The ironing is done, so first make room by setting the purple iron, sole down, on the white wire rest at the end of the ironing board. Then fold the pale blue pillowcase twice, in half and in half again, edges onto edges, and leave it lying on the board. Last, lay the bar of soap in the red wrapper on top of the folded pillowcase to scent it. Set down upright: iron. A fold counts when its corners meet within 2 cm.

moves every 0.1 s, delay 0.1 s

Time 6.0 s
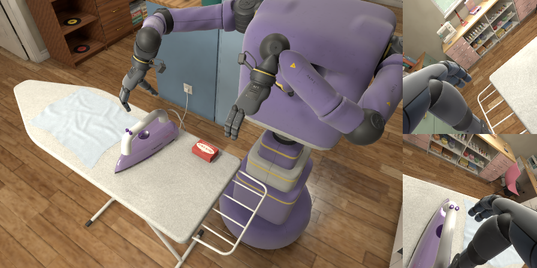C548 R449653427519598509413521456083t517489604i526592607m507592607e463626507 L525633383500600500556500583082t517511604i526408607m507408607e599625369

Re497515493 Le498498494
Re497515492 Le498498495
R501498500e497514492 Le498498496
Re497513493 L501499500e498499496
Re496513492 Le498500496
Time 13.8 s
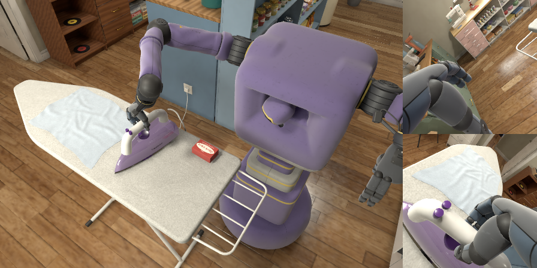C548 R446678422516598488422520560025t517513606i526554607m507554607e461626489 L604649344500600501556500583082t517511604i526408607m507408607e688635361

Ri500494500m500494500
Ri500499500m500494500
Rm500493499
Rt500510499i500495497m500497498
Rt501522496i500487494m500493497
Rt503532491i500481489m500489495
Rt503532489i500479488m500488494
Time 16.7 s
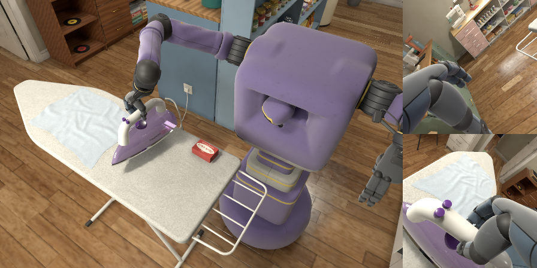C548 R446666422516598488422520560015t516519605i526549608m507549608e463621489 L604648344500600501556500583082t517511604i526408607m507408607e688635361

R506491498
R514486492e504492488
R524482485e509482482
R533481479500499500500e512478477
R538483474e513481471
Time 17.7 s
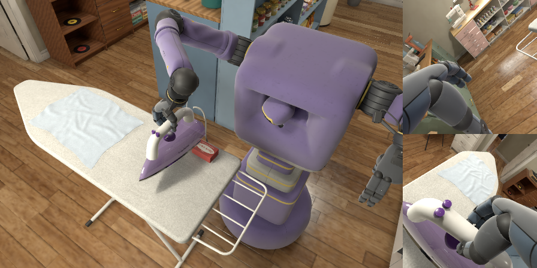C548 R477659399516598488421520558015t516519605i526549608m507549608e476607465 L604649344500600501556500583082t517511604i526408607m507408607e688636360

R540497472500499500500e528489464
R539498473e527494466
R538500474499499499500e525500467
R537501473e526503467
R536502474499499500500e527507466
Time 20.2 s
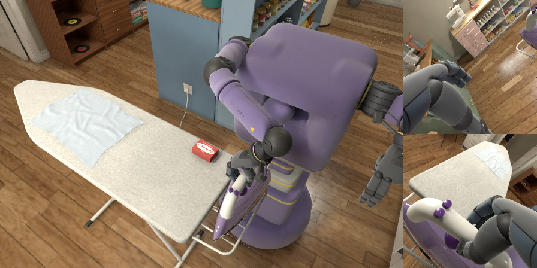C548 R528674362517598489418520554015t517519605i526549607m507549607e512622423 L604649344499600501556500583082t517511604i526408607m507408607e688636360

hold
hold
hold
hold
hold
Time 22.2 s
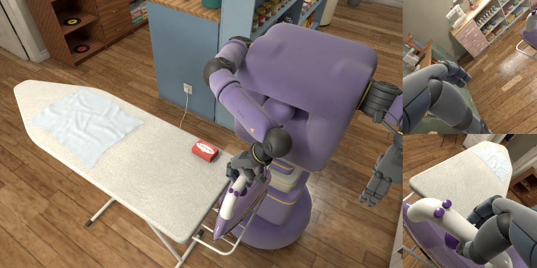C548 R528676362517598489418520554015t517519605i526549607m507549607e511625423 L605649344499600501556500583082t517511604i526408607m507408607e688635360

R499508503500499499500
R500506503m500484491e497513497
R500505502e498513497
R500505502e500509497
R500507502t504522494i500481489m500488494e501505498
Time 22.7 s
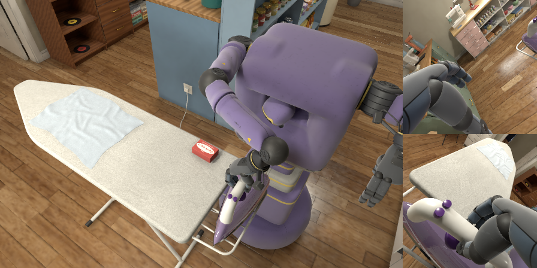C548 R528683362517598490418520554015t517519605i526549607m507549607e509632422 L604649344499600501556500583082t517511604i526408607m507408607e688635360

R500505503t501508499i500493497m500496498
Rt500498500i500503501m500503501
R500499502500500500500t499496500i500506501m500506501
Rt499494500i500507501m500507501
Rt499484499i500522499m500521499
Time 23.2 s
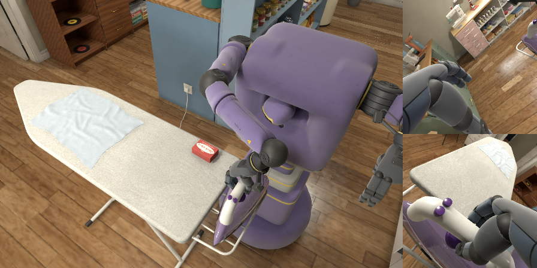C548 R528684362517598489418520554021t517516605i526552607m507552607e509632422 L605649344499600501556500583082t517511604i526408607m507408607e688635360

Rt500484500i500522499m500519499
Rt500492500i500518499m500515499
Rt500499500m500509499
Rm500504500
Rt500502500
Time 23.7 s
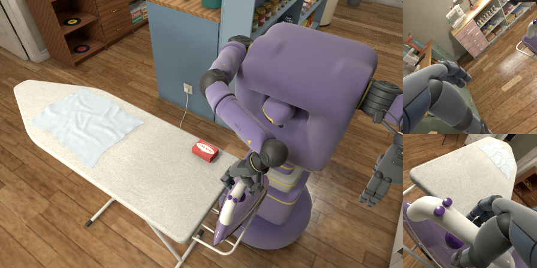C548 R528684362517598489418520554055t517505605i526575607m507575607e509632422 L604649344499600501556500583082t517511604i526408607m507408607e688635360

hold
hold
R500487502
R499474502
R498462503
R495457505500499500500
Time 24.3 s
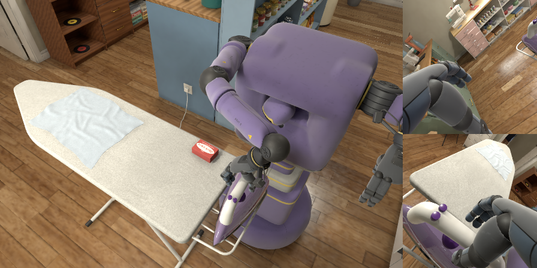C548 R528675363517598489418520553054t517505605i526575607m507575607e509628423 L604649344499600501556500583082t517511604i526408607m507408607e688635360

R486466513500491501500
R476482522500482501500e470480521
R470494527500476501500e465473530
R470500528500473501500e465475535
R473505530500472501500e463488535
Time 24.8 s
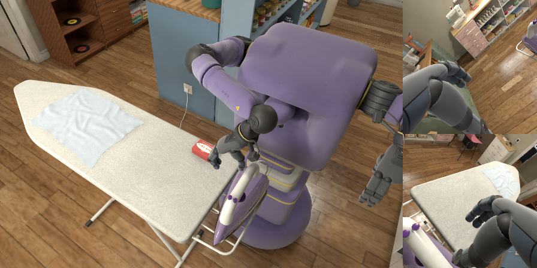C548 R516666373518598495404519523054t517505605i526575607m507575607e494615436 L604649344499600501556500583082t517511604i526408607m507408607e688635360

R476508532501473501500t500495500i500505500m500505500e462499535
R480510534501473501500t500488501i500513500m500513500e465502536
R484512535500473501500t500488500
R487514536500473501500
R490516536500473501500
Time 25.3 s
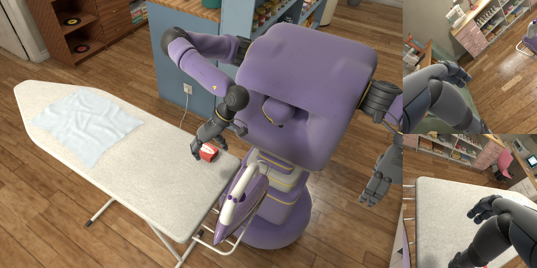C548 R505673391516599504405516472078t517493605i526587607m507587607e475616457 L604649344499600501556500583082t517511604i526408607m507408607e688636360

R491516536500472501500
R491516536500472501500
R491516535500473501500
R492515534501475501500e485516543
R494511527501480501500e490512536
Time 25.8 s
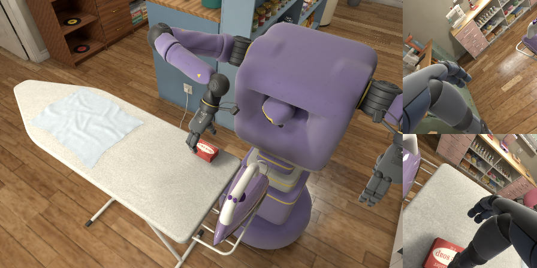C548 R500682410510599511431515429079t517493605i526588607m507588607e463625480 L604648344499600501556500583082t517511604i526408607m507408607e688636360

R496506518500487501500
R498503509500493500500
R500500503
hold
hold
hold
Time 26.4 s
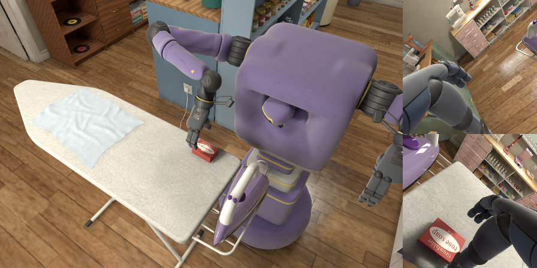C548 R498684415508599512441514420079t517493605i526588607m507588607e461628488 L604648344500600501556500583082t517511604i526408607m507408607e688636360

hold
hold
R501499500
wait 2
R500499501
hold
R502505501499500501500t500504501i500498500m500499500
R504515502498500502500t500508502i500495500m500498500
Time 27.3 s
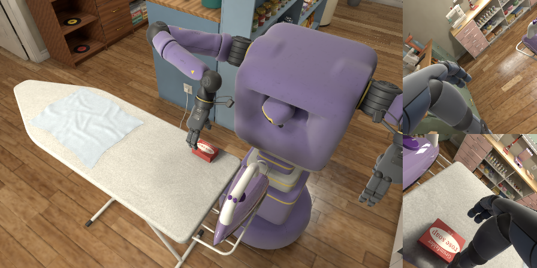C548 R499685414508599511441514420079t517493605i526587607m507587607e461628487 L604648344499600501556500583082t517511604i526408607m507408607e688636360

R506521502497500502500t500504501i500498500m500499500
R505522502497500502500t500499500
R504521502498500501500i500501500
R502519501t500497499e499507494
R501517501
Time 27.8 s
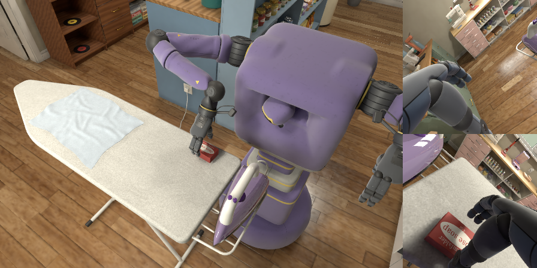C548 R501698415505600508441509420075t517495606i526586607m507586607e460634483 L604648344500600501556500583082t517511604i526408607m507408607e688635360

R500516501
R500512501
hold
hold
hold
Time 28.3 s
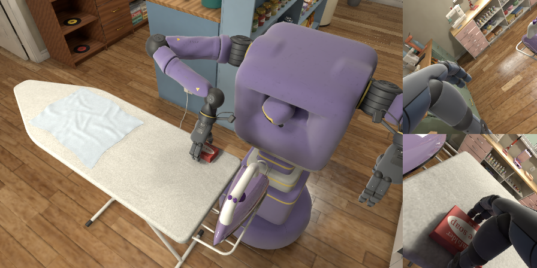C548 R501703415505600508441509420076t517494606i526586607m507586607e460636482 L604649344500600501556500583082t517511604i526408607m507408607e688635360

Rt500505500i500495500m500495500
hold
Rt500505500
Rt500504500i500495500m500495500
Rt500505500i500495500m500495500
Rt500505500i500495500m500495500
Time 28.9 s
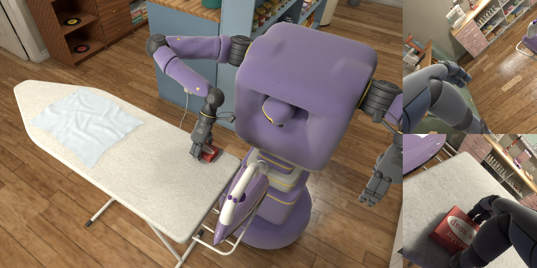C548 R501703415505600508441509420063t517501606i526580607m507580607e460636482 L604648344499600501556500583082t517511604i526408607m507408607e688635360

Rt500505500i500495500m500495500
Rt500499500i500495500m500495500
Ri500495500m500495500
Rt500498500i500495500m500495500
Ri500495500m500495500
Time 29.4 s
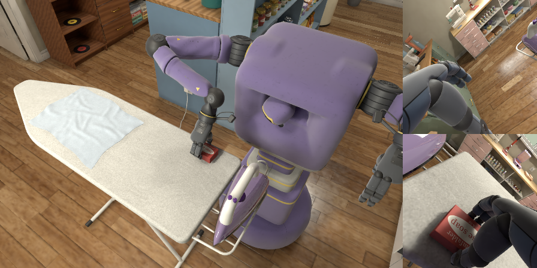C548 R500703415505600508441509420054t517503606i526573607m507573607e460636482 L604649344499600501556500583082t517511604i526408607m507408607e688635360

Ri500500499m500495500
Rt500504500i500498499m500500499
Rt500510500i500496499m500499499
Rt501515500i500493499m500497500
Ri500491499m500496500
Rt501513500i500490499m500494500
Ri500489498
Rm500494499
Ri500490498
hold
R500493500
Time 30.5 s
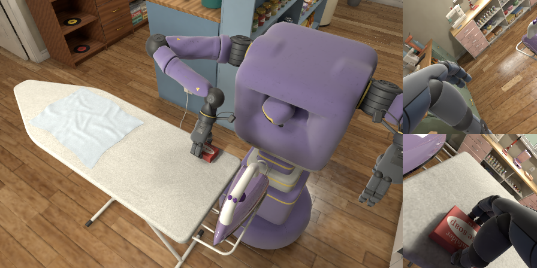C548 R500703415505600508441509420050t517504606i526570607m507570607e460636482 L604649344499600501556500583082t517511604i526408607m507408607e688635360

R499481497
R495473486
R490474471500499500500
R486482459e506489478
R484492452500499500500e508493470
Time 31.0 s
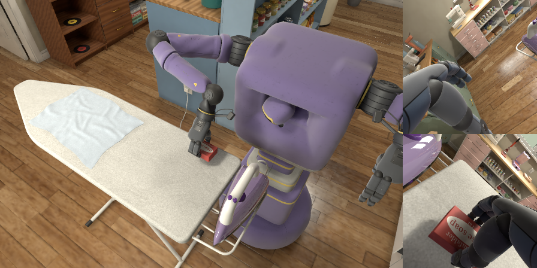C548 R497693405505600508441509420050t517504606i526570607m507570607e462631477 L604648344499600500556500583082t517511604i526408607m507408607e688635360

R484498450e509498467
R484500449499499501500
R484499449499498501500
R484500450
R484500449e517506464
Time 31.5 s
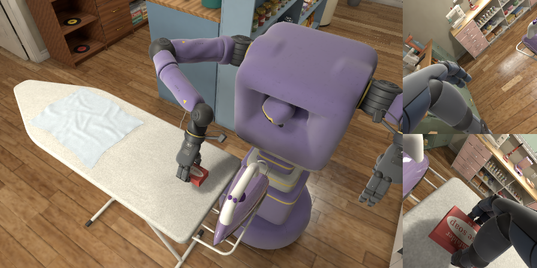C548 R489692377505600508443509418050t517504606i526570607m507570607e468632459 L604649344499600501556500583082t517511604i526408607m507408607e688635360

R484500449499499500500e520509462
R484500451e523512461
R485500454e526514462
R488503462499499500500e525516467
R492510474e521516474
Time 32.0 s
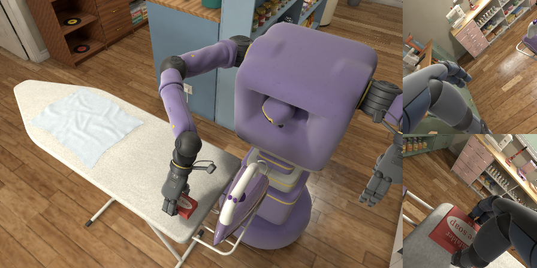C548 R480693350505600508444510418050t517504606i526570607m507570607e480637440 L604648344499600500556500583082t517511604i526408607m507408607e688635360

R494515486
R497517496
R500516501
R501513502
R500508502t500507500i500495499m500497500
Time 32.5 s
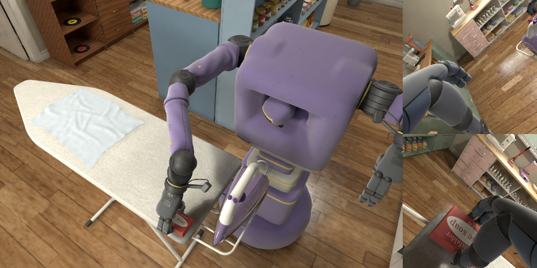C548 R478701344505600508445509417050t517504606i526570607m507570607e484643436 L604649344499600501556500583082t517511604i526408607m507408607e688635360

Rt500499500i500499500m500499500
Rt500498500i500503500m500503500
Rt500496500i500505500m500505500
Rt500491500i500514500m500514500
Rt500492500
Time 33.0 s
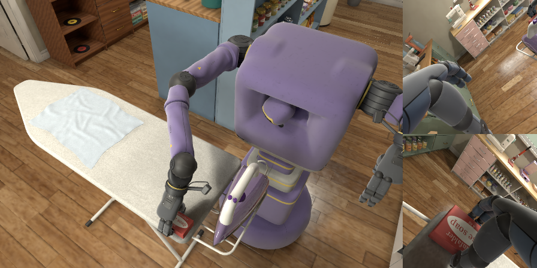C548 R478703344505600508445509417058t517500606i526574607m507574607e484644435 L604649344499600501556500583082t517511604i526408607m507408607e688635360

Rt500498500i500508500m500508500
hold
hold
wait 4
R500499503
hold
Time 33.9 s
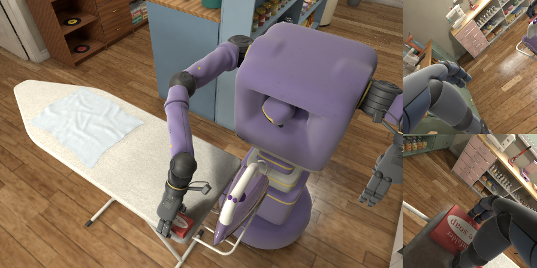C548 R478703344505600508445509417072t517496606i526584607m507584607e484644436 L604649344499600501556500583082t517511604i526408607m507408607e688635360

hold
R501498501
hold
R500497502
R499488502
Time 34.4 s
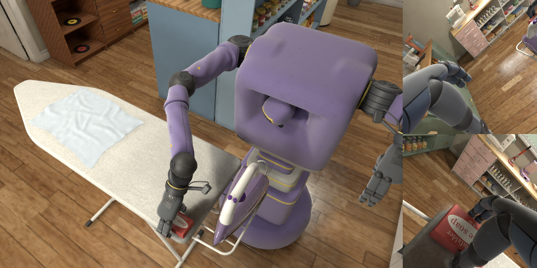C548 R478703344505600508445509417072t517496606i526584607m507584607e484644436 L604649344499600501556500583082t517511604i526408607m507408607e688635360

R498477504
R493467510
R486463519t500494499i500507500m500507500
R475475533t500493498i500508500m500508500e477483529
R466492546499501501500
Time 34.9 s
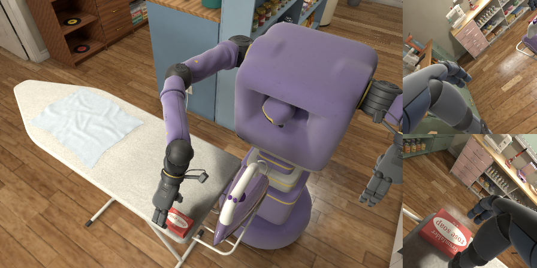C548 R474689350505600507445509417078t517493605i526587607m507587607e476635445 L605649344499600501556500583082t517511604i526408607m507408607e688635360

R463500552t500497499
R463501552499501501500
R463500551e478503550
R463501551499500500500e483502549
R462501552499500501500e487503549
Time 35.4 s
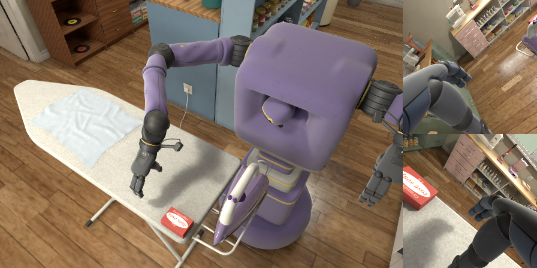C548 R453690377503600505443506418083t517489604i526592607m507592607e462636473 L604649344499600501556500583082t517511604i526408607m507408607e688636360

R463500551499501501500
R463502551499501501500
R463502551
R463501551499501500500
R464500550498501501500
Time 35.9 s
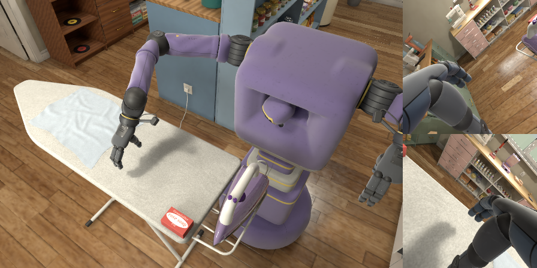C548 R432691405501600503442503418083t517489604i526592607m507592607e459640499 L604649344499600501556500583082t517511604i526408607m507408607e688635361

R466500547
R470501542
R478500531
R485499522499501501500
R491499514
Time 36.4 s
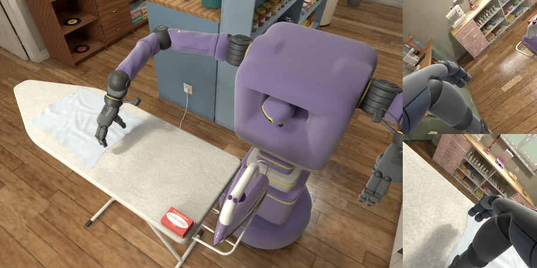C548 R416692426500600501442501419083t517489604i526592607m507592607e461644513 L604648344500600501556500583082t517511604i526408607m507408607e688635360

R495499509
R498499504
hold
hold
hold
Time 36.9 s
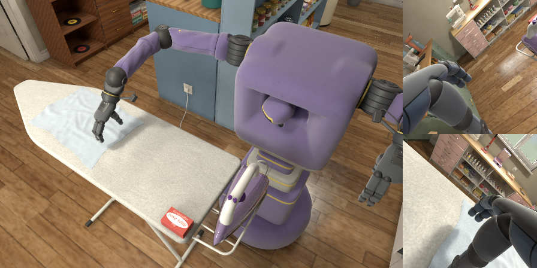C548 R413692429500600500441500419083t517489604i526592607m507592607e461644514 L604648344500600501556500583082t517511604i526408607m507408607e688635360

R501498501
R499502502
R495510505499500500500
R493515507499500501500
R493516507499500501500
R495514505e498500496
R497511503
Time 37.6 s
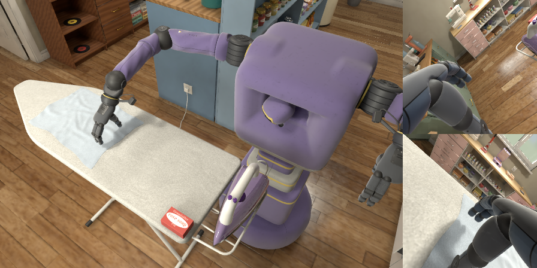C548 R410699432499600499441499419083t517489604i526592607m507592607e461645515 L604648344500600501556500583082t517511604i526408607m507408607e688635360

R499508501
R500509501
R501509501
R501508501
R501506501
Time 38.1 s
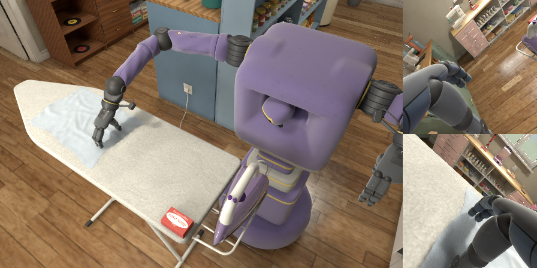C548 R409705432499600499441498419083t517489604i526592607m507592607e461646514 L604648344500600500556500583082t517511604i526408607m507408607e688636360

hold
R501502501500500500500
Ri500501500m500501500
hold
hold
R507501498500500500500
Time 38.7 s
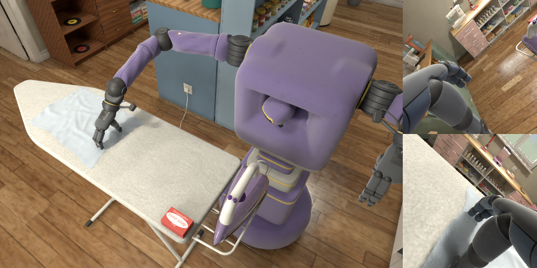C548 R409705432499600498441497419083t517488604i526592607m507592607e461646514 L604648344500600501556500583082t517511604i526408607m507408607e688636360

R514501494
R520501490500499500500
R525501487t503501501
R532501483
R537500480t504501501
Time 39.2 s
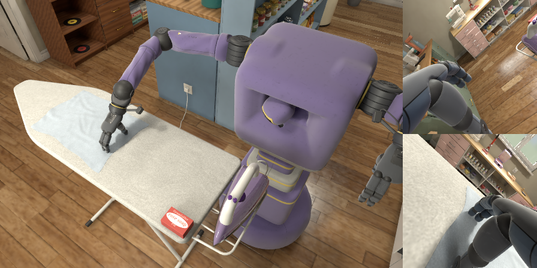C548 R420705426498600498442497419083t514489604i526592607m507592607e461646514 L604648344500600501556500583082t517511604i526408607m507408607e688636360

R540500479499500500500t505501500
R540501479t505501500e497496488
R540501479t505501500
R540500478500499500500
R540500478t505501500
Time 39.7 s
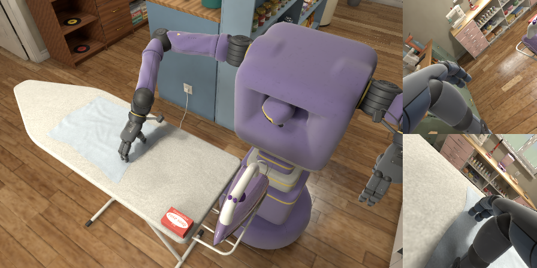C548 R440705414498600498442497418083t516489604i526593607m507593607e459645508 L604648344500600500556500583082t517511604i526408607m507408607e688635360

R540500479t505501500
R538500480t504502501
R534500482t504503501i500499500
R525500487e499498480
R517501492t503504501e499497487
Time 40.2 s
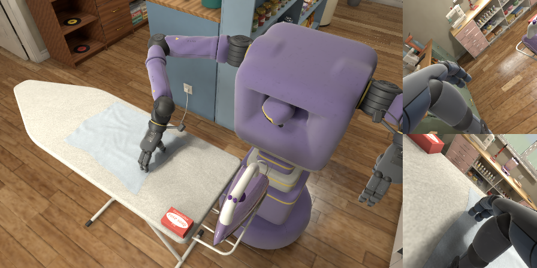C548 R457705404498600498443497418083t518491604i526592607m507592607e458645498 L604648344500600501556500583082t517511604i526408607m507408607e688635360

R509501497
Rt503503500
R502501500499500500500t505502500
hold
hold
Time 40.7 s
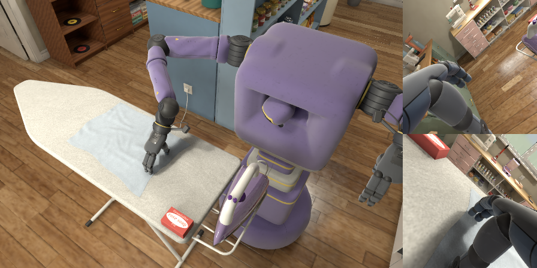C548 R459705403499600498443497418083t517492604i526592607m507592607e458644496 L604648344499600501556500583082t517511604i526408607m507408607e688636360

hold
hold
hold
hold
Rt505502501
hold
hold
hold
hold
hold
hold
hold
hold
Rt505502500
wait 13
Rt504502501
hold
hold
Rt503502500
R504501500 Lt500490501i500511500m500511500
R509501497500500500500 Lt500489501i500512500m500512500
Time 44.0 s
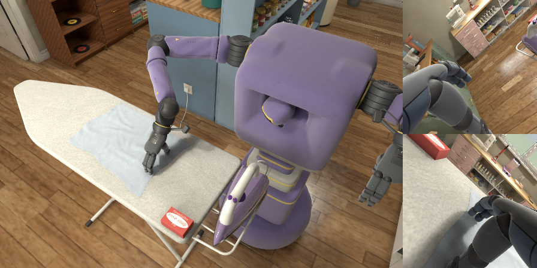C548 R460705403499600498443497418083t517493604i526592607m507592607e458644496 L604648344500600501556500583082t517509605i526410607m507410607e688636360

R514501492500499500500 Lt500487501i500512500m500512500
R520501489 Lt500488500i500511500m500511500
R524501488500499500500 Lt500488500i500512500m500512500
R527501486500498500500 Lt500488500i500512500m500512500
R528501485 Lt500489500i500512500m500512500
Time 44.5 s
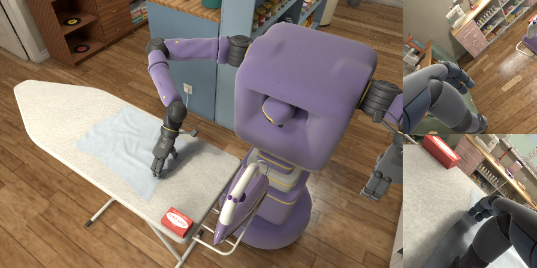C548 R470705397499600498445498417083t518493604i526592607m507592607e458644487 L604648344500600501556500583044t517490606i526430607m507430607e688636360

R529501485499498500500e503498474 Lt500494499i500504499m500502499
R526501487 Lt500499500i500503500m500503500
R521501490500499500500 Lt500498500i500503500m500503500
R514496494500499500500 L498499503t500495500i500506499m500503500
R506485498 L491500509t501482496i500513496m500507498
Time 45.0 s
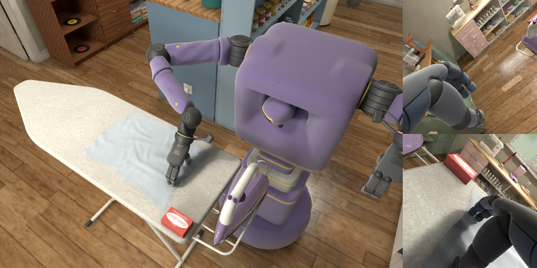C548 R481705391499600499447498415083t519494604i526592607m507592607e460643477 L604649344499600501556500583029t517483606i526438607m507438607e687635360

R497474506500500500500t500498501 L482500517t500497500i500503500m500502500
R488469517501500499500t497496501 L472500526t500503501i500498501m500498501
R481472528501500499500t497516502i500489500m500489500 L464501532
R475484537501501500500t498516501i500488500m500488500 L459502536
R472493542t499512500i500489500m500489500e500501548 L459502537t500502500e447481486
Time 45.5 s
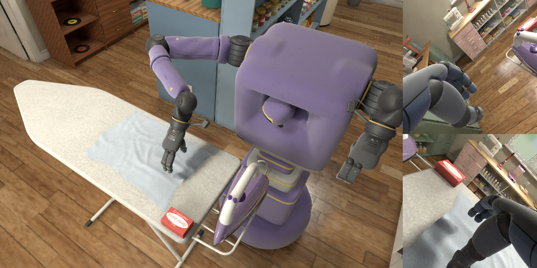C548 R474693401500600500447500415068t517501606i526584607m507584607e459640492 L588650358500600501556500583026t517480606i526438607m507438607e670629352

R472496543i500489500m500489500 L459502536e446480491
R473496543500501500500t500506499i500488500m500488500 L459502536
R473496543t500500498i500488500m500488500 L459502536500501500500
R472495543t500506499i500488500m500488500 L459502537e443481506
R473496543501501500500t500508500i500495500m500495500 L460502537e448476513
